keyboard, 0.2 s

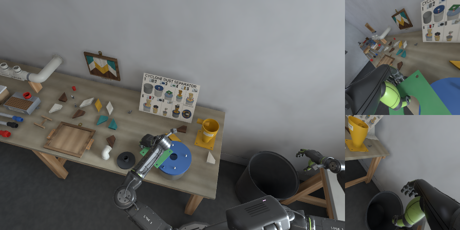R 824 1066 509, 0 100 3, -12 -3 99, 67, tips 15 6 125, 21 88 126, 4 88 125, -12 89 122, -28 91 109. L -46 1083 585, 0 100 0, 74 0 -68, 39, tips 15 -18 124, 21 -72 125, 4 -73 125, -12 -72 122, -28 -70 110. Base. Camera 1314, 6 80 60, 100 -7 0

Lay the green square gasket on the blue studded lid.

L> x15 B -5 -10 0.2
